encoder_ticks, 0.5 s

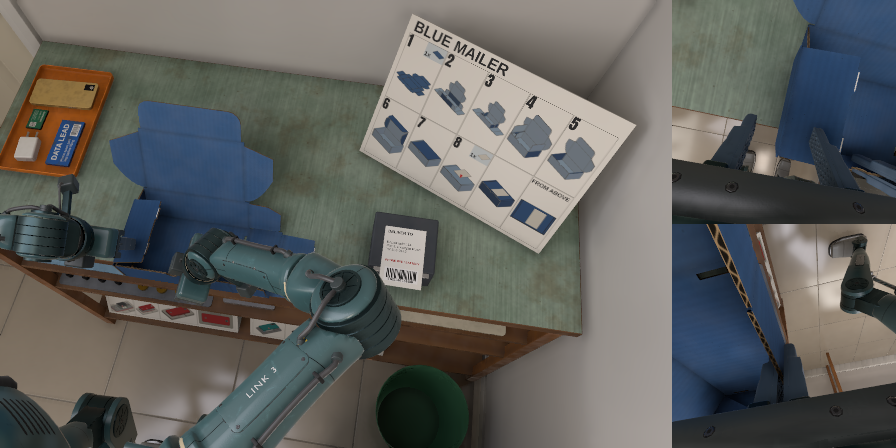R joints 94 36 -128 108 96 -32 -30, 399 -83 34, -1 43 -90, -100 -4 -1, 3. L joints 70 26 -87 114 51 -91 -91, 426 50 98, 34 1 -94, 4 -100 1, 58. Torso joints 413. Base. Camera 156 -402 984, 40 7 -92, 19 -98 1
3121,2463,592,3275,3142,1686,1703,3,2846,2345,1055,3342,2631,1013,1014,58,413,0,0,2048

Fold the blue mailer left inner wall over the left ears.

3116,2459,592,3271,3147,1683,1695,0,2866,2394,1074,3383,2662,999,995,58,413,0,0,2048
